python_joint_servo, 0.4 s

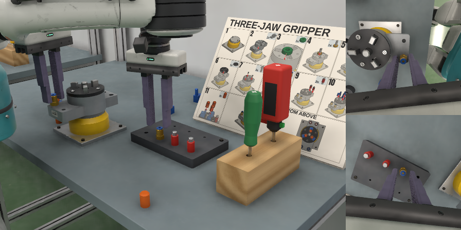R joints 91 30 -97 102 89 -84 38, 438 -105 68, 0 -1 -100, -55 83 0, 31. L joints 81 28 -79 139 89 -100 -135, 247 85 114, 1 -1 -100, -91 -41 -1, 26. Torso joints 386. Base. Camera 53 -853 414, 46 81 -37, 86 -50 -3
right.servo_j([1.582, 0.529, -1.689, 1.783, 1.557, -1.466, 0.666])
right.gripper.move(0.031)
left.servo_j([1.411, 0.491, -1.384, 2.434, 1.552, -1.747, -2.362])
left.gripper.move(0.026)
torso.move(0.386)
base.move(0.000, 0.000, 0.000)

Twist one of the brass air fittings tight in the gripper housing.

left.servo_j([1.408, 0.484, -1.382, 2.432, 1.551, -1.756, -1.856])
